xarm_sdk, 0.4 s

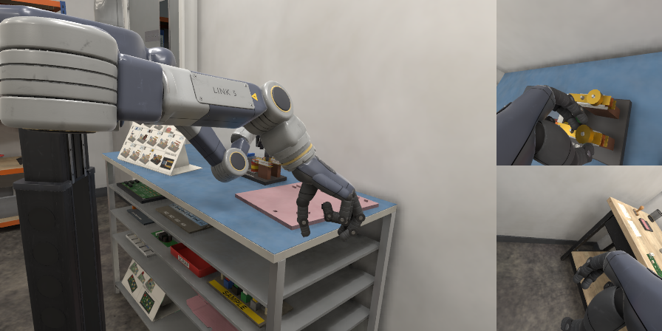R 493 -241 175, 1 0 -100, 100 0 1, 49, tips 15 14 125, 24 79 126, 6 78 125, -10 40 66, -21 40 60. L 416 585 113, 0 1 -100, -10 -99 -1, 27, tips 15 -26 124, 24 -68 125, 6 -67 125, -10 -40 66, -21 -39 59. Base. Camera 366 -797 428, -2 97 -25, 100 3 4
right.set_servo_cartesian([492.6, -240.5, 174.8, 179.7, 0.2, 90.0])
right.set_gripper_position(435)
right.move_thumb(15.0, 14.4, 124.5)
right.move_index(23.9, 78.7, 125.6)
right.move_middle(5.9, 78.4, 125.4)
right.move_ring(-10.2, 39.8, 66.5)
right.move_little(-21.1, 39.6, 59.7)
left.set_servo_cartesian([416.2, 584.7, 113.0, -179.4, 0.2, -6.0])
left.set_gripper_position(238)
left.move_thumb(15.4, -25.5, 123.8)
left.move_index(23.9, -67.8, 124.9)
left.move_middle(5.9, -67.1, 125.1)
left.move_ring(-10.3, -39.8, 66.1)
left.move_little(-21.5, -38.9, 59.4)
base.move(0.0, 0.0, 0.0)

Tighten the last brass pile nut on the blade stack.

right.set_servo_cartesian([492.5, -240.6, 174.8, 179.7, 0.2, 90.0])
right.move_thumb(15.1, 14.2, 124.5)
right.move_middle(5.8, 77.5, 125.4)
right.move_ring(-10.3, 39.9, 66.4)
right.move_little(-21.7, 39.6, 59.1)
left.set_servo_cartesian([415.3, 585.2, 112.8, -179.5, 0.1, -40.4])
left.set_gripper_position(177)
left.move_thumb(15.4, -29.2, 124.3)
left.move_index(23.9, -63.4, 125.4)
left.move_middle(5.8, -64.4, 125.3)
left.move_ring(-10.4, -39.9, 66.1)
left.move_little(-21.1, -38.9, 59.0)
base.move(-0.1, 0.1, 0.0)
